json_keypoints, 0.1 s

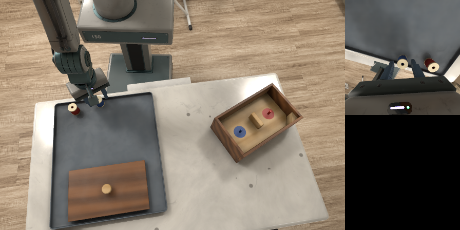R 426 -29 42, 0 0 -100, 55 -83 0, 46. Camera 781 224 772, -38 0 -92, -2 100 1
{"arm": {"points": [426.3, -28.8, 162.2, 408.1, -1.0, 42.2, 444.5, -56.2, 42.2]}}

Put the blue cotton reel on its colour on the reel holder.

{"arm": {"points": [426.7, -27.7, 155.5, 408.6, 0.0, 35.6, 445.0, -55.2, 35.5]}}
